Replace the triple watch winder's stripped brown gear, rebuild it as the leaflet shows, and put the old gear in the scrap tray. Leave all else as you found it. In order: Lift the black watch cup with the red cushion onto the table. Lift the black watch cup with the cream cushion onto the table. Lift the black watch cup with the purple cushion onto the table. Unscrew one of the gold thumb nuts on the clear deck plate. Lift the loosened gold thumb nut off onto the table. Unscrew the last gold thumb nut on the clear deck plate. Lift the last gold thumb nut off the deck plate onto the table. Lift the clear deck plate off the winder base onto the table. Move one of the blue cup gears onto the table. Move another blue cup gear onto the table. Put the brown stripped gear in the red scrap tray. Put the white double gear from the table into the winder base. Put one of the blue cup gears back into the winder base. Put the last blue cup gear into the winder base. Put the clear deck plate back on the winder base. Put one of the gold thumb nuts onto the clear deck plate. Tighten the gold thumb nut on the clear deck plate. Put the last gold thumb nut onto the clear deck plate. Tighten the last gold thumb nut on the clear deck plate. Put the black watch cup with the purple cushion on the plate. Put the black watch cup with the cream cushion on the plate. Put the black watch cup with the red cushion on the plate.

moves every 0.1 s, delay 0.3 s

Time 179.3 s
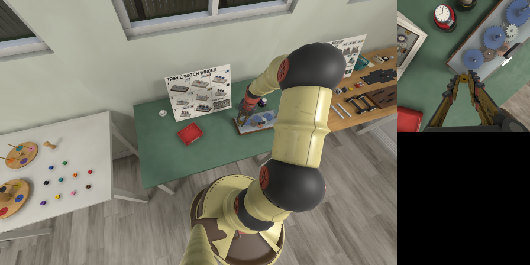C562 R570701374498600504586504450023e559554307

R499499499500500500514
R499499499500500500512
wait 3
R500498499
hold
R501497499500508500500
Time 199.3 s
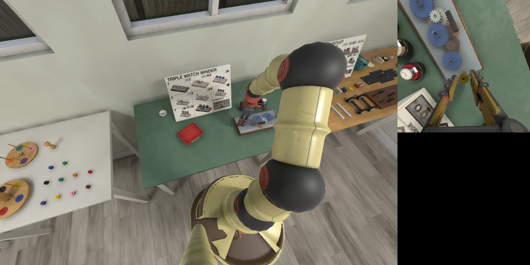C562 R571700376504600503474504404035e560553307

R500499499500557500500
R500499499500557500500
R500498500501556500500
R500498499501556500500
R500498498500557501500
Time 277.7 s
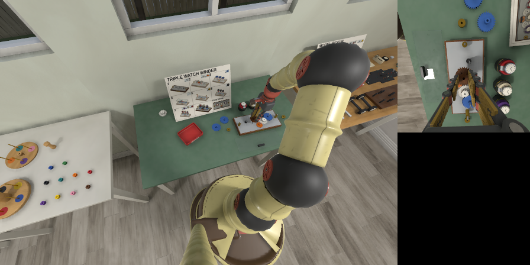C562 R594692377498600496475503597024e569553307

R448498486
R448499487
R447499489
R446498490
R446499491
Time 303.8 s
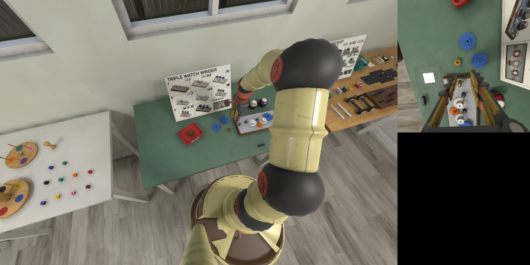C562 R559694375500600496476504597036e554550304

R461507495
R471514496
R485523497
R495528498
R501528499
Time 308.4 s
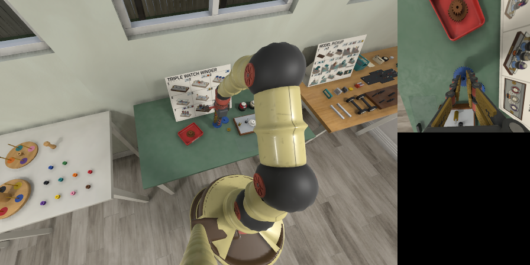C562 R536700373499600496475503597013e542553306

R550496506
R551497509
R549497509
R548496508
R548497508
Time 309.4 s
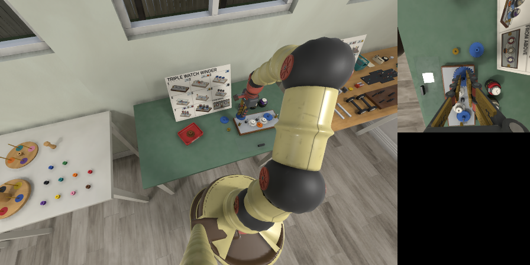C562 R574689380497600496475503597013e560550305

R539498505
R534498504
R525502503
R516506502
R508511500
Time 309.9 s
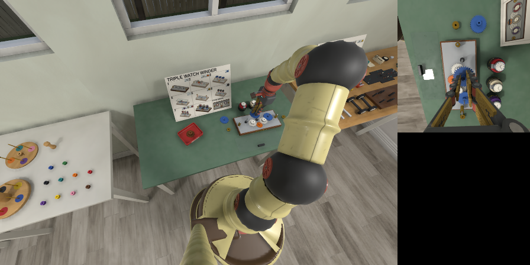C562 R596689383497600496475503597013e570554308

R504511500
R501509499
R500506498
hold
hold
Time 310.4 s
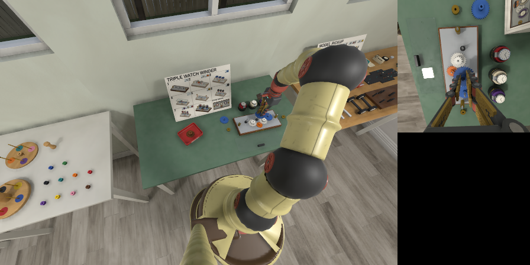C562 R605693385498600496476504597013e574557311

hold
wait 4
R497498499
hold
hold
hold
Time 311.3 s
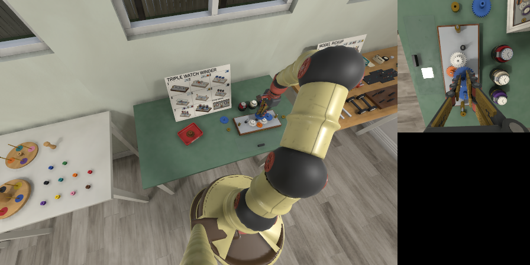C562 R605695384498600496475503597013e575558312

hold
R500499499
R501500499
R501501499
R500502499
R500502499
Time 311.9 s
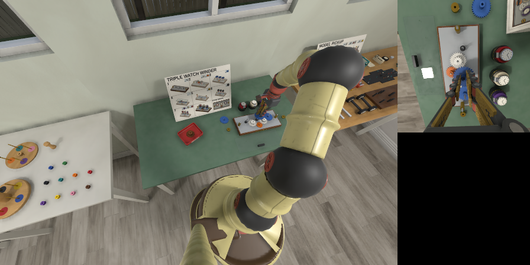C562 R605695384498600496476503597013e574558312

R499502499
R499503499
R499498499
hold
hold
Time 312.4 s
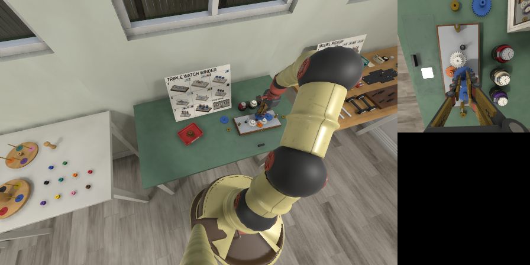C562 R605696385498600496475503597013e575559313

hold
hold
hold
R498498498
hold
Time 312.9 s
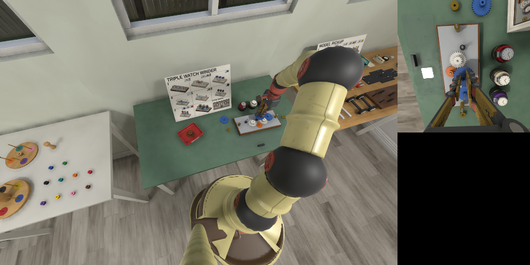C562 R605696385498600496475503597013e575559312

R498498498
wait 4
R499499500
hold
hold
R500499499
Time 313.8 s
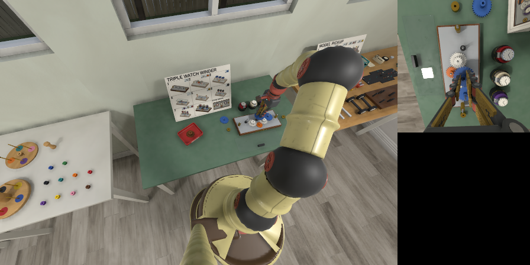C562 R605696384498600496475503597013e575558312

hold
R500500499
hold
R499500500
R499501500
hold
R499498499
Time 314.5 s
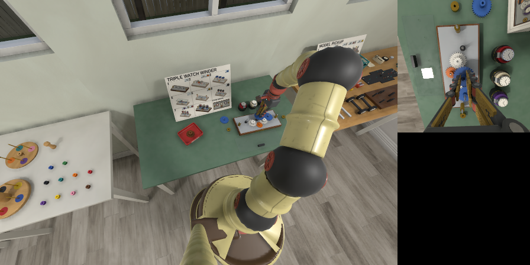C562 R605696385498600496475504597013e575559313

R500496499
hold
hold
hold
hold
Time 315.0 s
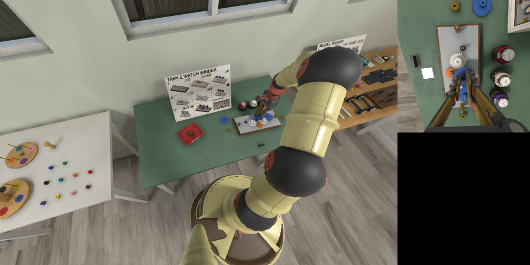C562 R604697385498600496475504597013e575559313

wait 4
R500499500
hold
R500500500
R500501500
R500501500
R500501500
R499501500
R500502499
R500502499
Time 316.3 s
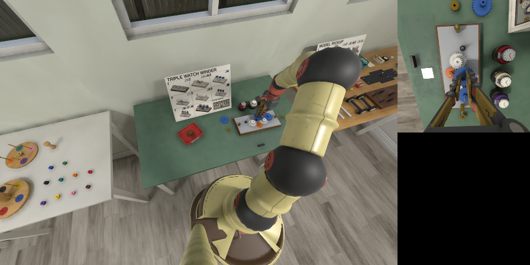C562 R605697385498600496475504597013e575560314

R500502499
R500502498
R499502498
R499502499
R498502499
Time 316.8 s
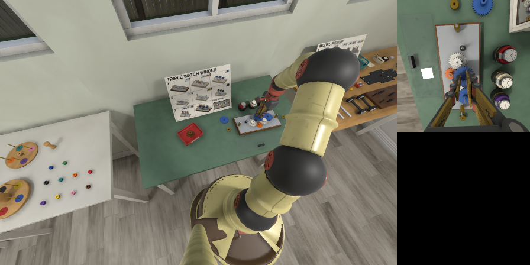C562 R605699385498600496475504597013e575560314

R498501499
R498501499
R498502499
R499502499
R499502499
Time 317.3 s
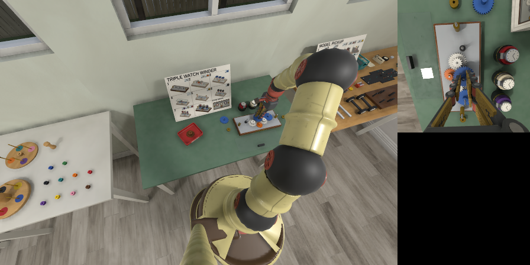C562 R604701384498600496475504597013e575561314

R499502499
R499502499
R500501499
R499501499
R499502499
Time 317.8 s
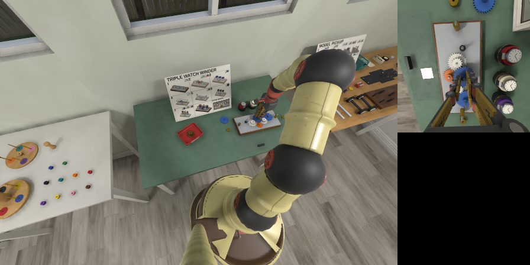C562 R604703384498600496476504597013e575562315

R499502499
R499502499
R499502499
R500502499
R500502499
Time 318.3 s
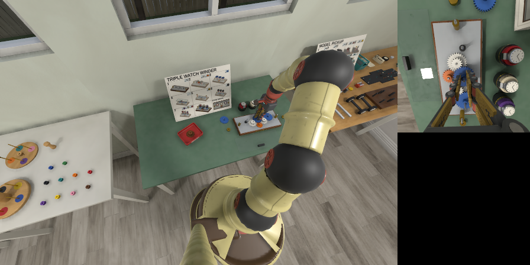C562 R604704384498600496475504597013e576563316

hold
R499499499
hold
hold
R500499499
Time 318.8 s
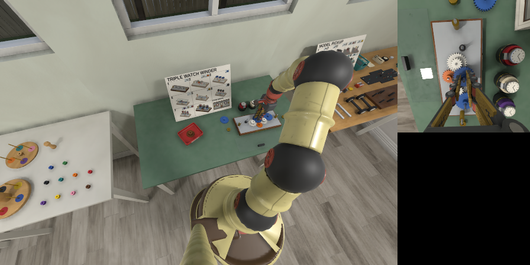C562 R605705385498600496476503597013e576563317

hold
hold
R500498499500500500514
hold
hold
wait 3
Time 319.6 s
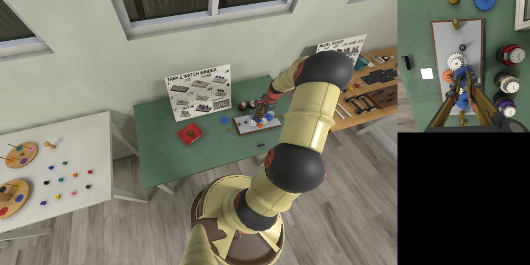C562 R604705385498600496476504597013e576563316

hold
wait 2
R499496499
R499492498
R499484498
R499476498
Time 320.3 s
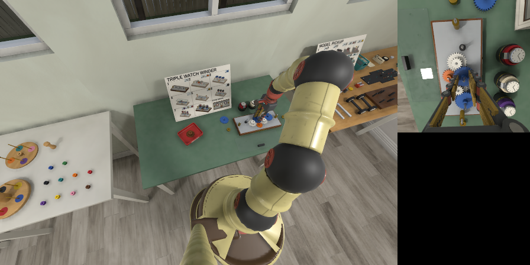C562 R604705384498600496476504597027e576563316

R496470499
R490469499
R476478500
R463488502
R453498502
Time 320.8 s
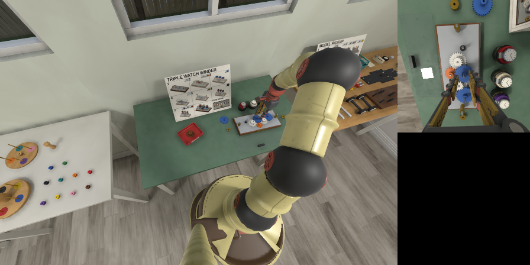C562 R604697384498600496476503597027e574559312

R450501503500500500500
R449502503
R450500504
R452499504
R453498503
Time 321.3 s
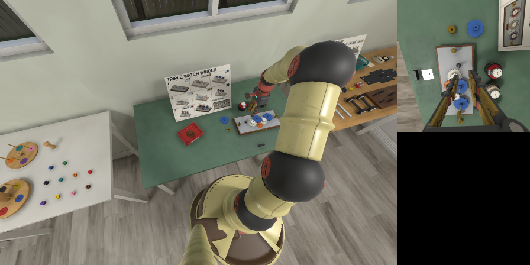C562 R587692386499600496475504597027e565555311

R453499501
R454501501
R461508500
R471516501
R485525501
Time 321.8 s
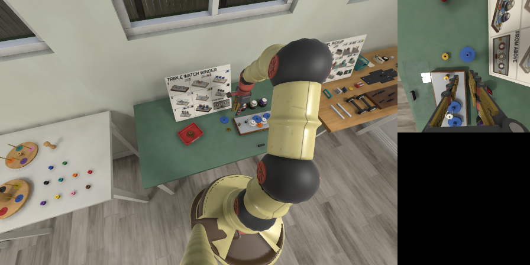C562 R563692388499600496475504597027e555554311

R495529502
R501530500
R501525499
R501519499
R501515499
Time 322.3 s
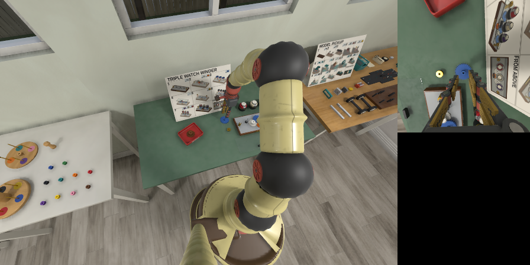C562 R550702389499600496475504597027e549559317

R502510499
R502505498
R501501498
hold
hold
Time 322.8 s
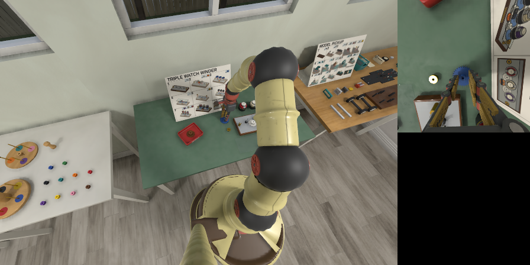C562 R550712389498600496476504597027e549565322

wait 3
R502498499
hold
R502499499
R501499500
hold
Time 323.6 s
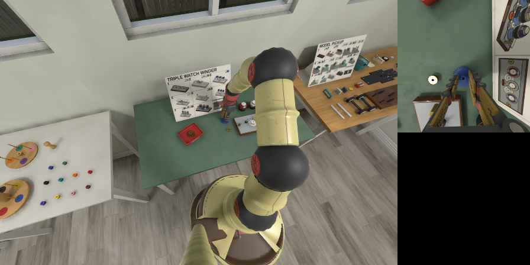C562 R550713388498600496475503597027e549565322

hold
R500499497500500500482
R499499497
hold
hold
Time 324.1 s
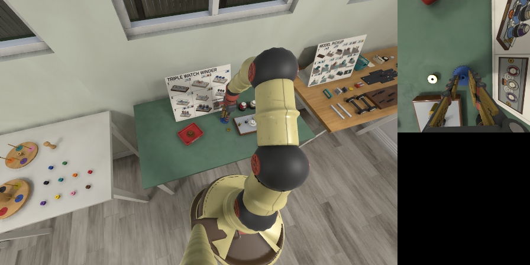C562 R551713389498600496475503597027e550565322

hold
hold
hold
hold
R500496499
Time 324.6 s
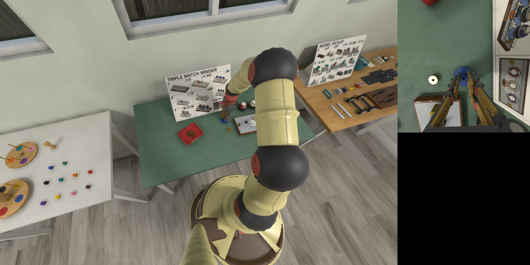C562 R550713388498600496475504597017e549565322

R501492500500500500495
R501485499
R501479499
R501470498
R501464498
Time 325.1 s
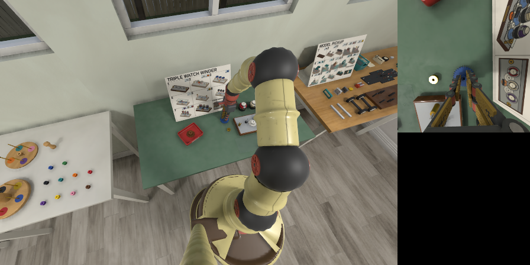C562 R550712388498600496475504597013e549564321

R505461498
R510464497
R522475495
R533486492
R542495489
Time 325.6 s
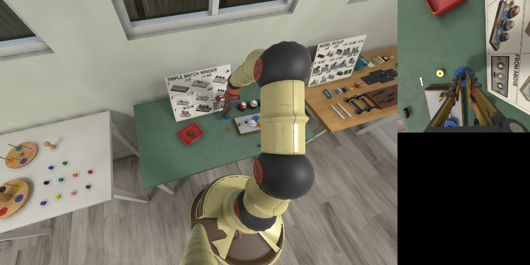C562 R551698388498600496475503597013e550556314

R545496488
R544496488500500499500
R541496489
R535496491
R530497493
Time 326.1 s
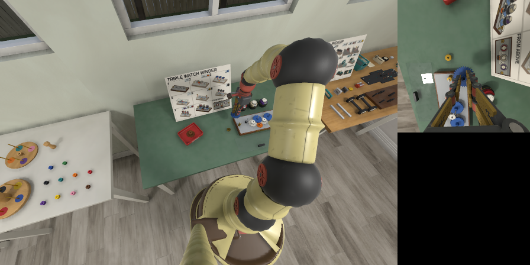C562 R567691384497600496475503597013e557552309

R522500495
R515505496
R508508497
R504509498
R501507498
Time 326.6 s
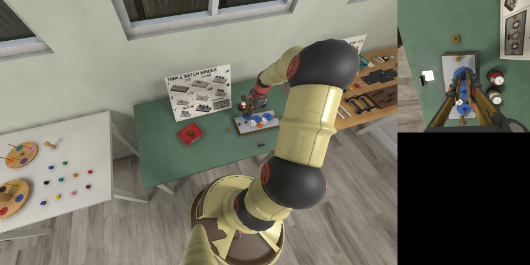C562 R583690381498600496475503597013e564552307

R499505498
hold
hold
hold
hold
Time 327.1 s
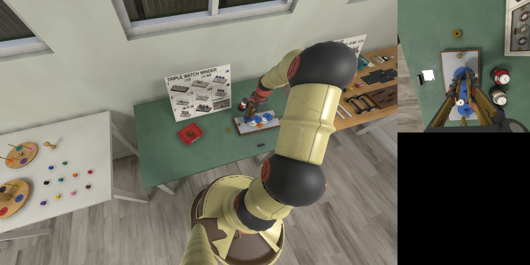C562 R586695380498600496475504597013e565554308

hold
hold
hold
R499498499
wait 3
R499499498
R498499499
R498499499
hold
R499499498
R499500499
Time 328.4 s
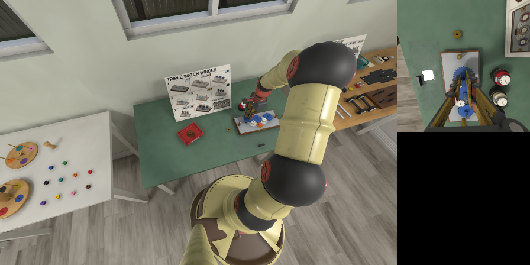C562 R585695380498600496475504597013e565554309

hold
R499499499
R499499498
R499500498
hold
hold
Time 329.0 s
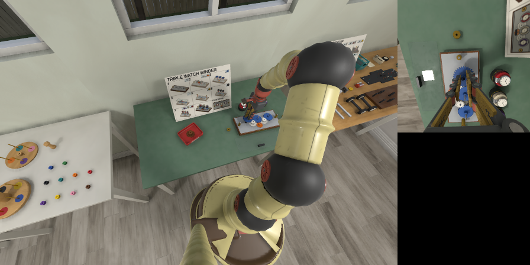C562 R585696380498600496475504597013e565554309

R500500499
R499500499
R499501499
R499500499
R499501499
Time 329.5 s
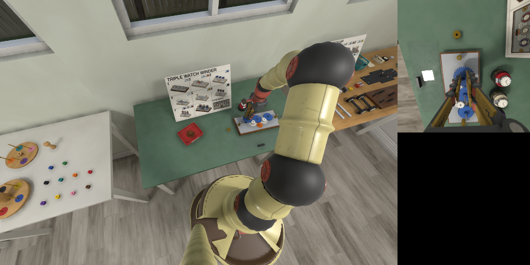C562 R585696380499600496475504597013e565554309

R500502499
R500502499
R500502499
R500502499
R500502498
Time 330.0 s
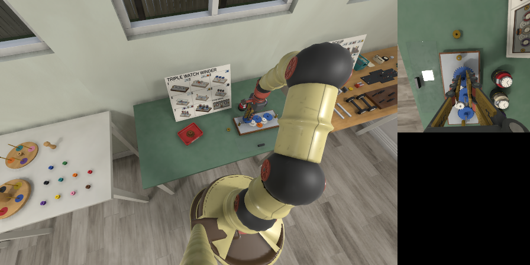C562 R585698380499600496475504597013e565555310

R499502499
R499501499
R499502499
R499502499
R499503499
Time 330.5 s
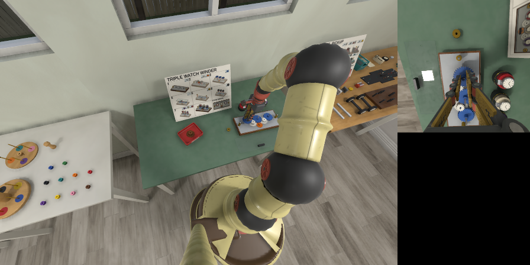C562 R585700380498600496475504597013e565556311

R500503499
R500503499
R500502499
R499502499
R499502499
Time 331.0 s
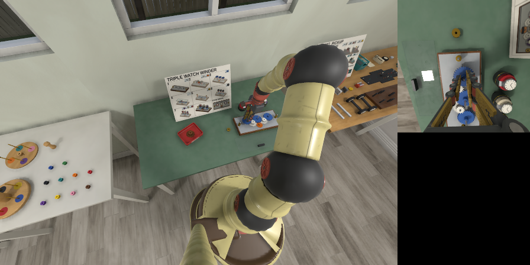C562 R585702380498600496475504597013e566557312

R499503499
R500502499
R500502499
R500501499
R499502499
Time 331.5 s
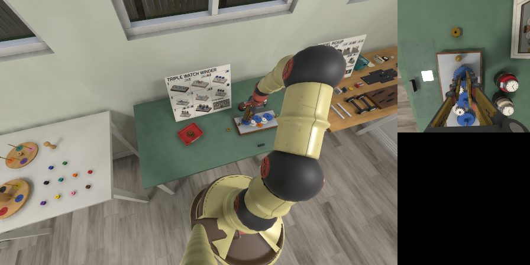C562 R585704380499600496475504597013e566558313

R499501499
R499502499
R500503498
R500499499
hold
